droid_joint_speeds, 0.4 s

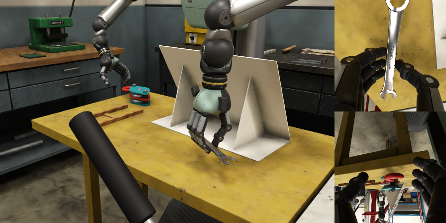R joints 80 76 -116 103 -44 32 -72, 378 -298 905, -11 67 -73, -99 -16 1, 79, tips 0 -49 145, 23 47 147, 0 48 146, -23 48 146. L joints 92 83 -113 101 -67 -4 102, 413 512 922, 3 -1 -100, -99 10 -3, 13, tips 0 16 144, 23 -14 146, 0 -15 146, -23 -15 146. Torso joints 829. Base. Camera 864 1139 1263, -44 -84 -32, -89 46 0

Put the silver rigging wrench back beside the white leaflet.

[0.00, 0.00, 0.00, 0.00, 0.00, 0.00, 0.00, 0.37, 0.000, 0.000, 0.000, 0.000, 0.000, 0.000, 0.000, 0.000, 0.000, 0.000, 0.000, 0.000, -0.09, 0.29, 0.01, 0.09, 0.06, -0.09, 0.46, 1.00, 0.000, 0.000, 0.000, 0.000, 0.000, 0.000, 0.000, 0.000, 0.000, 0.000, 0.000, 0.000, 0.000, 0.000, 0.000, 0.000]
